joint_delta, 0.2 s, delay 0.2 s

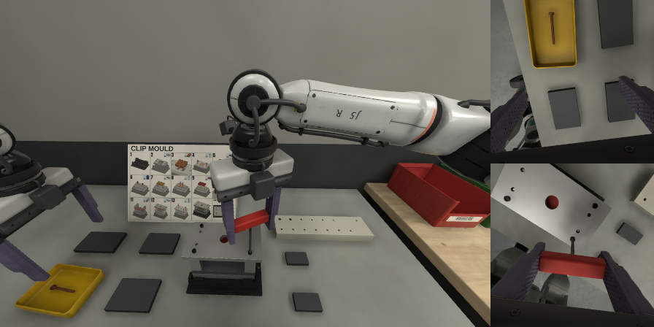R joints 107 16 -84 100 -72 97 -117, 382 -14 235, 0 0 -100, 38 -93 0, 75. L joints 102 77 -90 109 -83 100 -60, 394 397 177, 0 0 -100, 100 -4 0, 128. Torso joints 394. Base. Camera 160 -1 527, 86 -1 -51, -1 -100 0

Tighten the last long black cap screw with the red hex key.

R539499450495531459960490 L500499500499500500500500 B500500500
